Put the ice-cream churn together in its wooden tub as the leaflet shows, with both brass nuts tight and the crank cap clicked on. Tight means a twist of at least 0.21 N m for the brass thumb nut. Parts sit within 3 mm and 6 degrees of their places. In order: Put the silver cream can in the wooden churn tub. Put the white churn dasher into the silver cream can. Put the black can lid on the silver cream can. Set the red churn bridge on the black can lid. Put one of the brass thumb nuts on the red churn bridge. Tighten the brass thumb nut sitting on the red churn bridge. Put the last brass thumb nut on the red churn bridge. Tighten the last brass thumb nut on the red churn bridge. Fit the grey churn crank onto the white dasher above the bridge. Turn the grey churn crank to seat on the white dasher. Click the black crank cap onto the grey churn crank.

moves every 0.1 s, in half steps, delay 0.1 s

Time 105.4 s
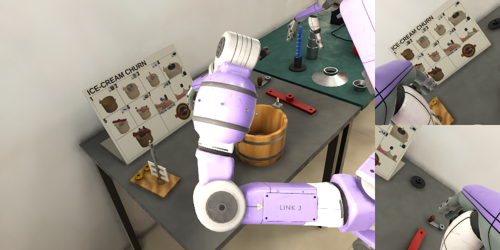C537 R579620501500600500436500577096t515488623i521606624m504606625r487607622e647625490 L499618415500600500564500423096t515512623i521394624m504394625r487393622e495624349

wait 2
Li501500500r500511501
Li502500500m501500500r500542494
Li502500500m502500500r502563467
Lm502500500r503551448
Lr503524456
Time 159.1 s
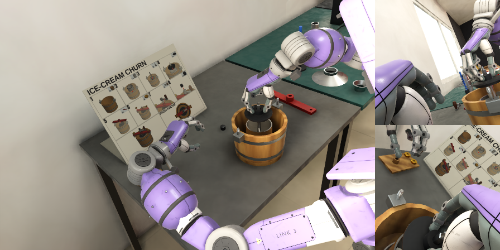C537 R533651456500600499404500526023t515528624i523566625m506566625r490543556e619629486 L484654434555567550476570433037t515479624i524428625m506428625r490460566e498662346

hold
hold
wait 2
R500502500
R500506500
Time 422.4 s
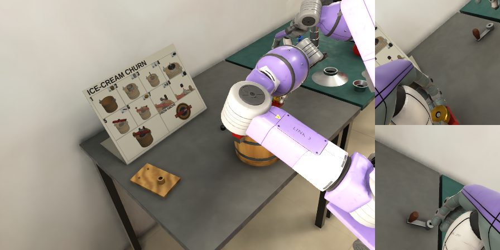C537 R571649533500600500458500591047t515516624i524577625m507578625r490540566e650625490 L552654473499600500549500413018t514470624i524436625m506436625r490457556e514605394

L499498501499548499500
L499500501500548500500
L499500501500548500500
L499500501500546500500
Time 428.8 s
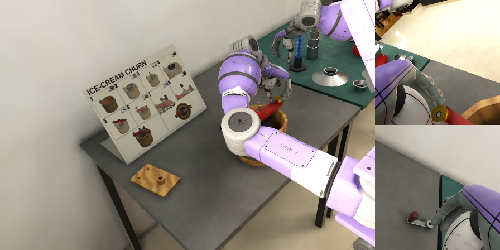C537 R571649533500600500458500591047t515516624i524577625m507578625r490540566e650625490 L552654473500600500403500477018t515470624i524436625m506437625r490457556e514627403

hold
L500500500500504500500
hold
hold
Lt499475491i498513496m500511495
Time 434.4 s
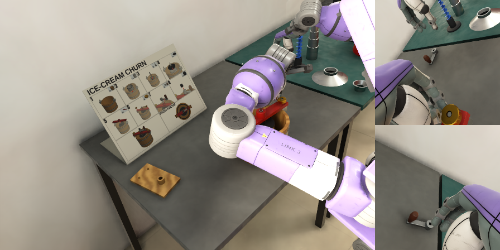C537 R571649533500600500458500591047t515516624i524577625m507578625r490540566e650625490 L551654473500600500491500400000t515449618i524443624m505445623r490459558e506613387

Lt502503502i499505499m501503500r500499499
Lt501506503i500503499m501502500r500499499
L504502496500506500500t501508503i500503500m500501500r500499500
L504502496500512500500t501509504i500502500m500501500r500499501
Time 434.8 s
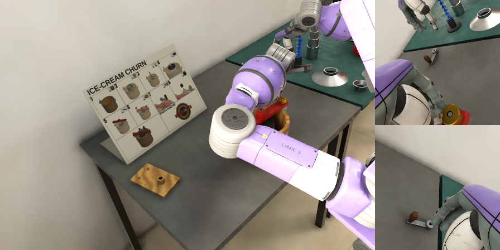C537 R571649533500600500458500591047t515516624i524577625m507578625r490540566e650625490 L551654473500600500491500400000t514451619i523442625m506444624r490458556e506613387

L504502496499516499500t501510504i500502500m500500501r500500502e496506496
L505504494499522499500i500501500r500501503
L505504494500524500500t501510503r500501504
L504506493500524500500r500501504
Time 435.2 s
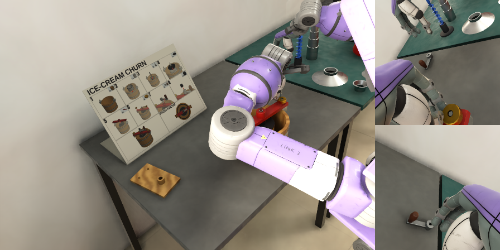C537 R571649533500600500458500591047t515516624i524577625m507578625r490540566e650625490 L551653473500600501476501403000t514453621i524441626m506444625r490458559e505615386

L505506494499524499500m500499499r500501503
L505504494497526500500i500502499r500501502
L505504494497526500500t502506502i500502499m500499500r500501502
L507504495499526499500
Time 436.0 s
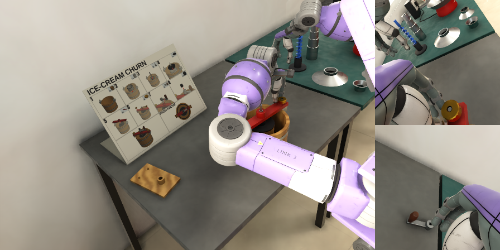C537 R571649533500600500458500591047t515516624i524577625m507578625r490540566e650625490 L551654473500600501447501415008t515463624i523438626m506443625r490460564e505620388

Lt500503500i500503499m500498500r500500502
Li500505499
hold
Li500507498
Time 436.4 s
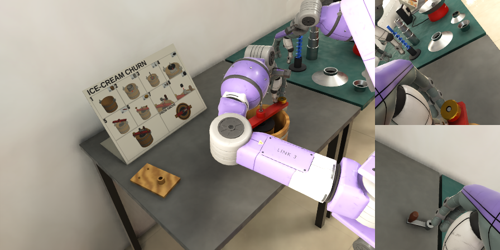C537 R571649533500600500458500591047t515516624i524577625m507578625r490540566e650625490 L552654473500600500443500418012t514466624i524436627m506441625r490460566e505620389

hold
L503504494500504500500i500509497
L503502494500506500500
L501502493497508500500i500510497
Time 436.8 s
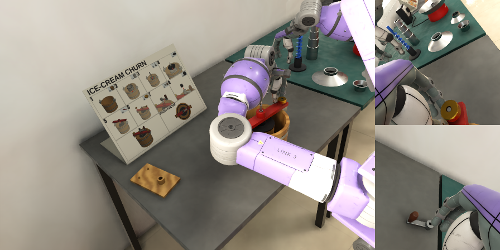C537 R571649533500600500458500591047t515516624i524577625m507578625r490540566e650625490 L552654473500600501442501418012t514466624i524437626m506441625r490460566e505621389

L503502494497512500500i499510497
L504502493499514499500i499511497
L501502493500514500500i498512497
L501502493499514501500
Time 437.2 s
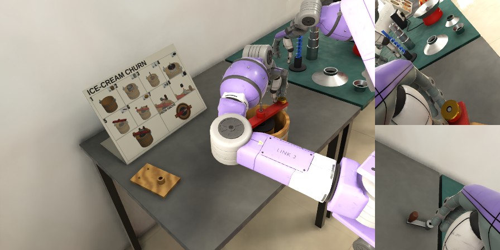C537 R571649533500600500458500591047t515516624i524577625m507578625r490540566e650625490 L552654474500600501437501423012t514466624i525437626m506441625r490460566e506622390

L501502493497510500500i498513496
L500504492497506500500i498513496
hold
L500502492i498514495
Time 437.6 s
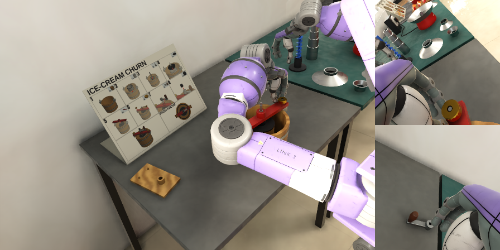C537 R571649533500600500458500591047t515516624i524577625m507578625r490540566e650625490 L552654474500600500433500426012t514466624i524438626m506441625r490460566e506623391

hold
Li497514495
L500502492500504500500i497514495
L500502492500506500500i497514495
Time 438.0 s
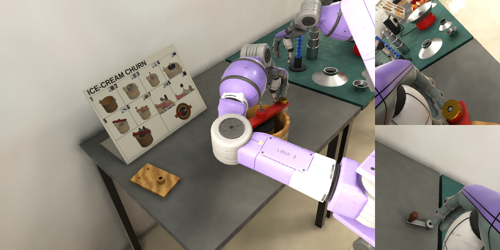C537 R571649533500600500458500591047t515516624i524577625m507578625r490540566e650625490 L552654474500600501432501427011t514466624i523439626m506441625r490460566e506623391

L498502493497510500500i498515495
L498502493497512500500
L498502493499514501500
L497502492500514500500i499515494
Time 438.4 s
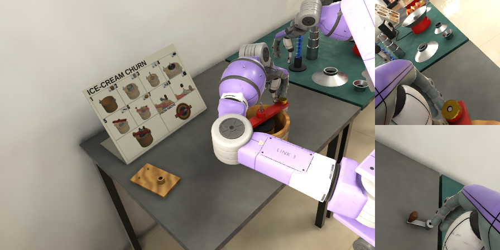C537 R571649533500600500458500591047t515516624i524577625m507578625r490540566e650625490 L552654474500600501426500433011t514466624i523439626m506441625r490460566e507624392

L497502492500512500500i498516494
L495502493499510501500i498515494
hold
L501500493499504499500i499509496
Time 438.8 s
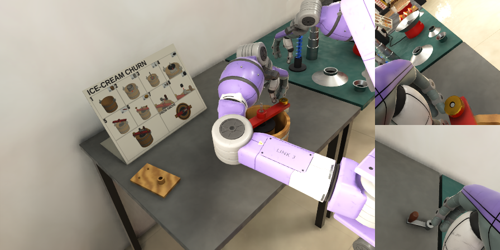C537 R571649533500600500458500591047t515516624i524577625m507578625r490540566e650625490 L551654474500600500423500436006t514466624i522449622m506441625r490460566e507625393

Li499505498
Li500502499
Li500499501
Li501497501
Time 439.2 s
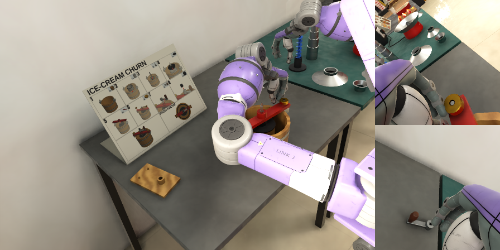C537 R571649533500600500458500591047t515516624i524577625m507578625r490540566e650625490 L551654473500600500423500437006t515466624i522450622m506441625r490460566e507625393

L503498494500504500500i501496502
L504498496500508500500i502494502
L506500497500512500500i502494502
L506500497499514499500i502493502
L506500497497514500500i502492502
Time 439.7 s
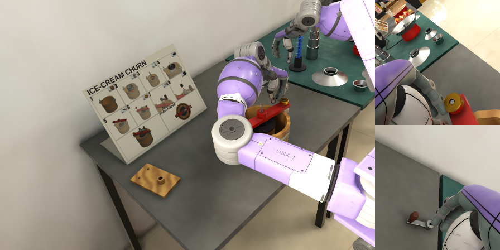C537 R571649533500600500458500591047t515516624i524577625m507578625r490540566e650625490 L551654473500600500419500442008t515466624i523446624m506441625r490460566e508626394

L506500497499512501500i502492502
L507500495500512500500i502492503
Li501492503
hold
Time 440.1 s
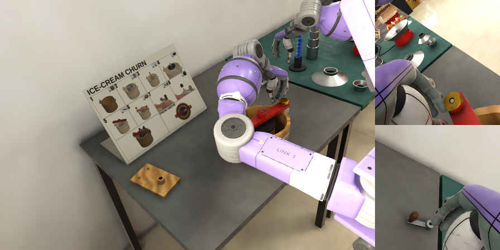C537 R571649533500600500458500591047t515516624i524577625m507578625r490540566e650625490 L551654474500600500415500447009t515466624i524442625m506441625r490460566e509626396

hold
Li502495501
L504502496
hold
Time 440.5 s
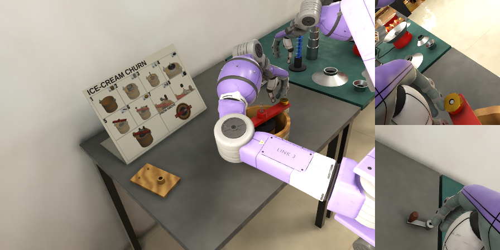C537 R571649533500600500458500591047t515516624i524577625m507578625r490540566e650625490 L552654473500600500415500448011t515466624i523439626m506441625r490460566e509626396

L504502496499504501500
L503502497499508501500i501499500
L503502497500510500500e503496503
L501502496500512500500i501501500
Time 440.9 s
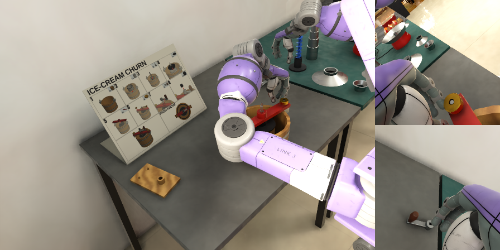C537 R571649533500600500458500591047t515516624i524577625m507578625r490540566e650625490 L552654473500600500413500450012t515466624i524437626m506441625r490460566e509626397

L500502494500514500500
L503502494497514500500i501502499
L503502494497512500500i501503499
L503502494499510501500i501504499
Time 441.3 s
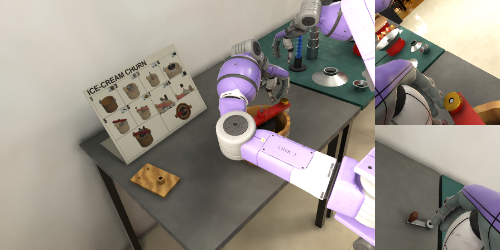C537 R571649533500600500458500591047t515516624i524577625m507578625r490540566e650625490 L552654474500600500409500457012t515466624i524437626m506441625r490460566e511626398

hold
Li501505499
hold
Li500505499
Li500506499
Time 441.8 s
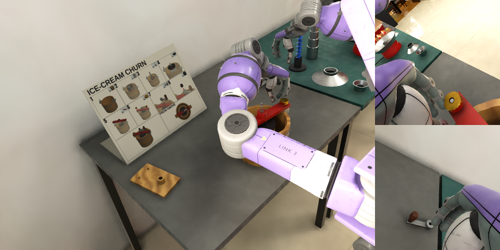C537 R571649533500600500458500591047t515516624i524577625m507578625r490540566e650625490 L552654474500600500408500460012t515466624i524438626m506441625r490460566e511626399

L501502493499506499500
L501502493499508499500
L500502492500510500500i500506498
L500504492499514501500
L500504492499516501500i499506498
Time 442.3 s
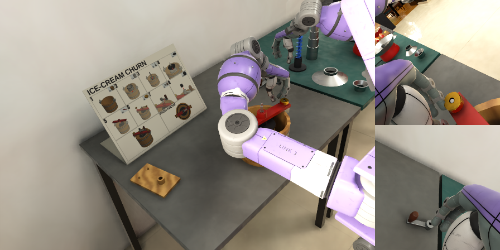C537 R571649533500600500458500591047t515516624i524577625m507578625r490540566e650625490 L552654474500600501406500465011t515466624i524439626m506441625r490460566e512626400

L498502493499514501500i499507498
L498502493499512501500
L497502494500510500500
hold
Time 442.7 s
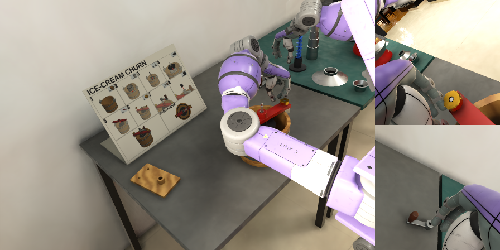C537 R571649533500600500458500591047t515516624i524577625m507578625r490540566e650625490 L552654474500600501404500472010t515466624i523441625m506441625r490460566e514626402

hold
hold
Li501500499
Li501499500
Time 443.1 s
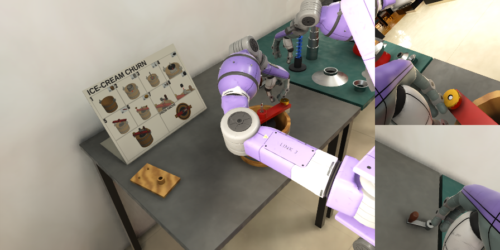C537 R571649533500600500458500591047t515516624i524577625m507578625r490540566e650625490 L552654474500600501404500473008t515466624i523446624m506441625r490460566e513627402

L501500493497506500500i501497501
L503500494497510500500
L504500496500512500500i502496501
L503500494
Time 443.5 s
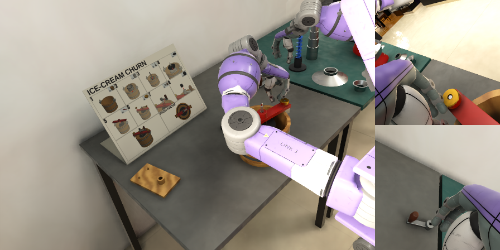C537 R571649533500600500458500591047t515516624i524577625m507578625r490540566e650625490 L552654474500600500403500477008t515466624i523445624m506441625r490460566e515627403

Li502494502
Li502494502
Li502493502
L503500494i502493502
L501500499i503492502
